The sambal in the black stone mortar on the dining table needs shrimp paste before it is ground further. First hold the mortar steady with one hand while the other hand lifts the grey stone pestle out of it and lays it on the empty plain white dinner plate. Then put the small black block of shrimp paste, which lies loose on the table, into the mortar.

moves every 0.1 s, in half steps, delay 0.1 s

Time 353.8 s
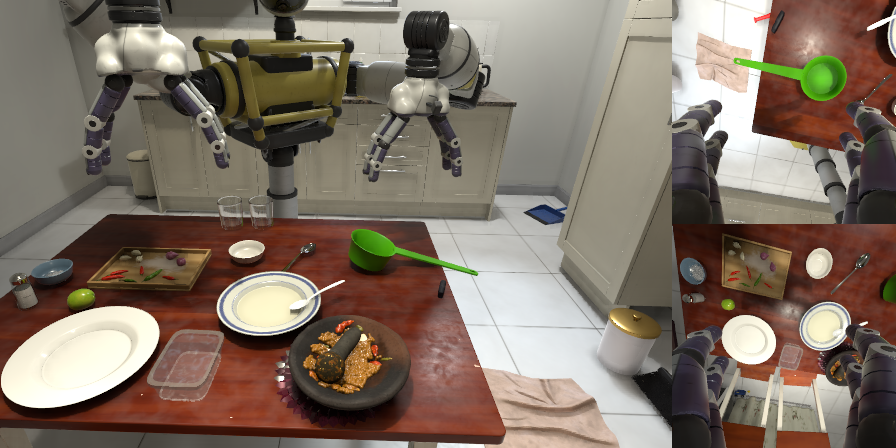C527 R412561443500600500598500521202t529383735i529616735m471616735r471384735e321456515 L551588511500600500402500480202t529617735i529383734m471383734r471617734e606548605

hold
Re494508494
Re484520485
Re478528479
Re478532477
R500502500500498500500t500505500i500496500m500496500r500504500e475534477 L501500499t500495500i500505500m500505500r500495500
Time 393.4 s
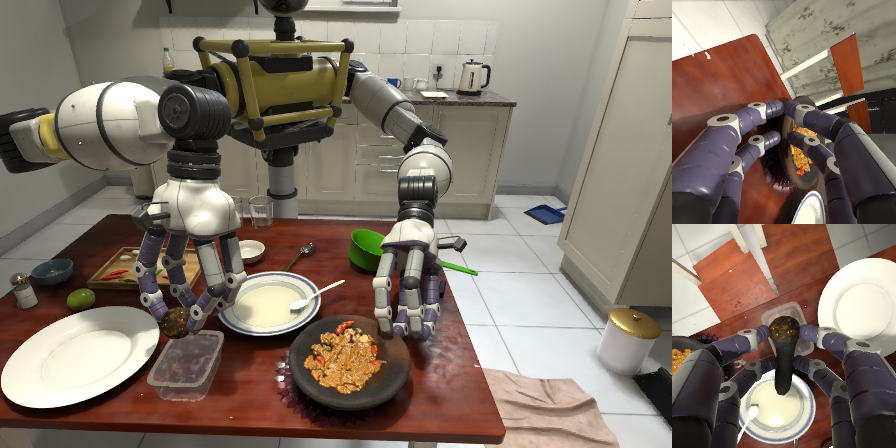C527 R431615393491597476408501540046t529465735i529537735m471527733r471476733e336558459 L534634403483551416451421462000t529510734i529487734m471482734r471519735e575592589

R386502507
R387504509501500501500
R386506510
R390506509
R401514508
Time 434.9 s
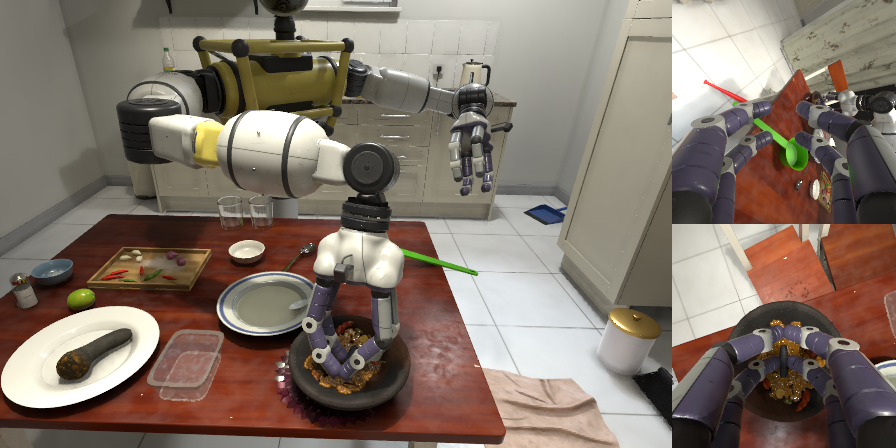C527 R504633382489594468406500533000t530489734i529510733m471517734r471481734e405551454 L595598517483551416451421462040t529532734i529467735m471467734r471533734e638579700

hold
hold
hold
hold
hold
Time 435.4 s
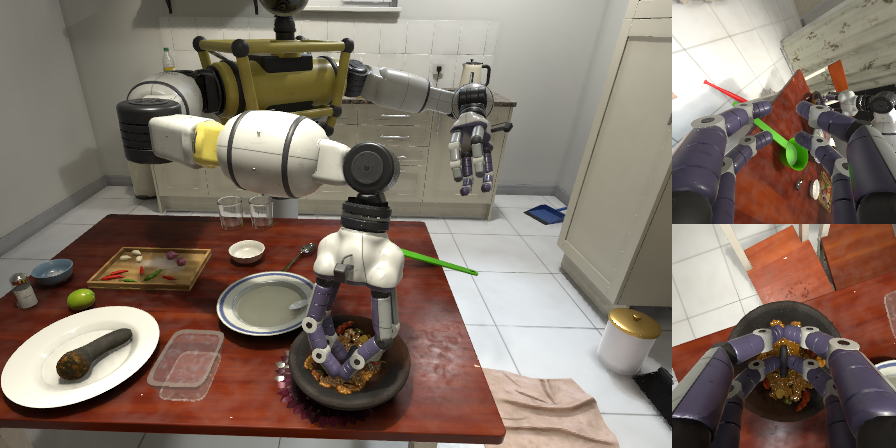C527 R504633382489594468406500533000t530489734i529510733m471517734r471481734e405551454 L595598517483551416451421462040t529532734i529467735m471467734r471533734e638579700

hold
hold
hold
hold
hold
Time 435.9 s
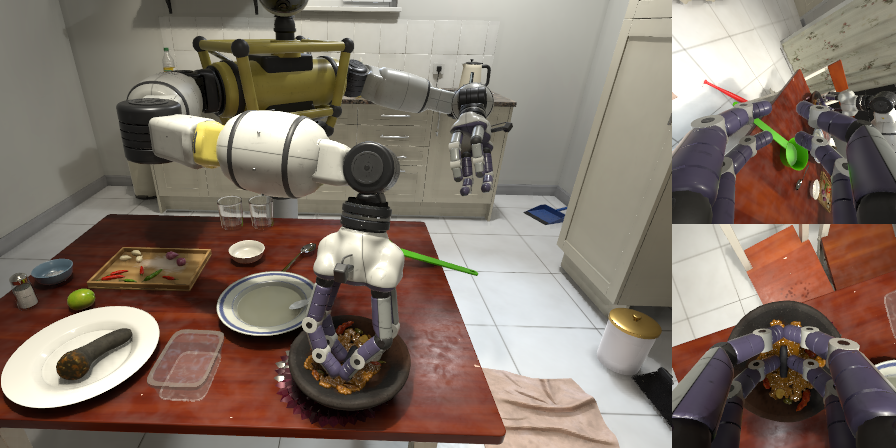C527 R504633382489594468406500533000t530489734i529510733m471517734r471481734e405551454 L595598517483551416451421462040t529532734i529467735m471467734r471533734e638579700

hold
hold
hold
hold
hold
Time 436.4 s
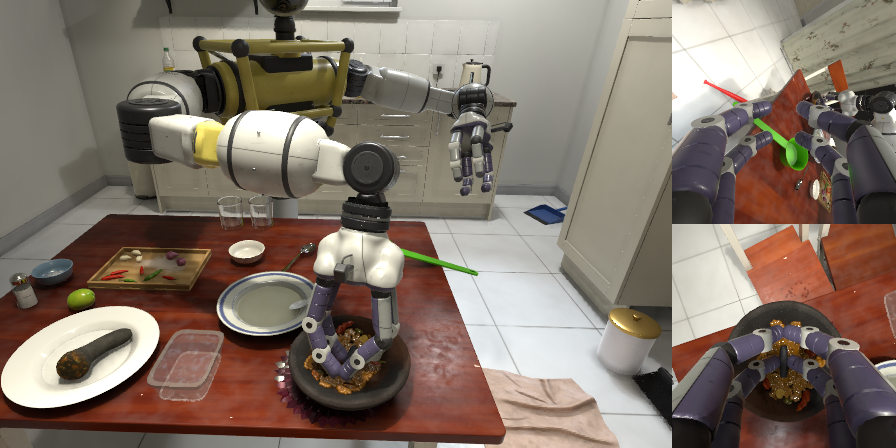C527 R504633382489594468406500533000t530489734i529510733m471517734r471481734e405551454 L595598517483551416451421462040t529532734i529467735m471467734r471533734e638579700

hold
hold
hold
hold
hold
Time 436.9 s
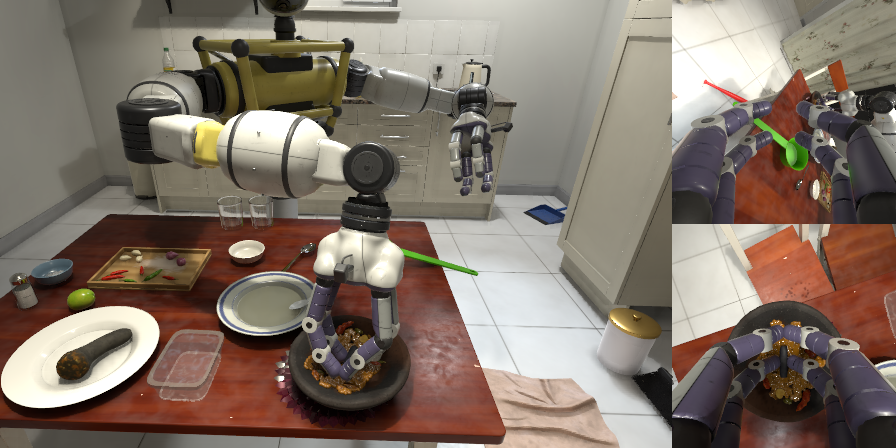C527 R504633382489594468406500533000t530489734i529510733m471517734r471481734e405551454 L595598517483551416451421462040t529532734i529467735m471467734r471533734e638579700

hold
hold
hold
hold
hold
